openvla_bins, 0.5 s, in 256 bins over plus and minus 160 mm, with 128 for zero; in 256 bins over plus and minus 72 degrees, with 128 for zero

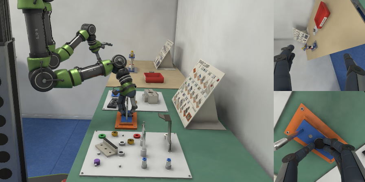R -47 104 1202, -4 96 28, -71 -22 67, 21, tips 0 -20 145, 12 18 146, -12 17 146. L -222 -268 1798, 53 31 79, -35 93 -13, 126, tips 0 75 145, 12 -74 147, -12 -74 147. Base. Camera 1282, 4 -96 -28

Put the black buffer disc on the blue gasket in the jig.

128 128 128 128 128 128 49 128 120 130 128 136 130 128 134 129 128 128 128 128 128 128 255 128 128 128 128 128 128 128 128 128 128 128 128
